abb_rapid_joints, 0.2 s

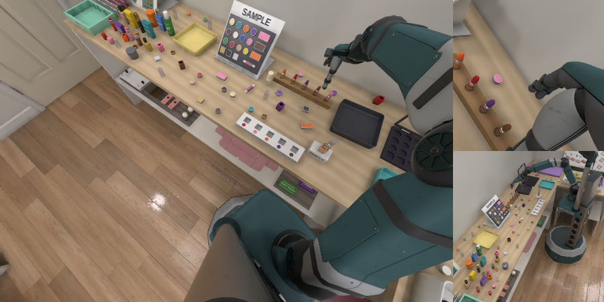R joints -34 23 89 31 0, 568 363 156, 0 0 -100, 83 56 0, 96, tips 15 -12 123, 21 106 124, 4 106 125. Torso joints 480. Base. Head 52 69. Camera -25 217 606, 23 28 -93, 78 -62 0
MoveAbsJ [-34.2,23.0,88.8,31.2,-0.1], vmax, fine, tool0;
g_MoveTo 96.0;
Set_thumb [15.0,-11.9,123.1];
Set_index [21.2,105.6,124.3];
Set_middle [4.0,106.2,125.3];
Set_torso [480.0];
Set_base [0.0,0.0,0.0];
Set_head [51.5,68.7];

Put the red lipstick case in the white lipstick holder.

MoveAbsJ [-34.2,23.0,88.8,31.2,-0.2], vmax, fine, tool0;
Set_base [0.0,0.0,-6.3];
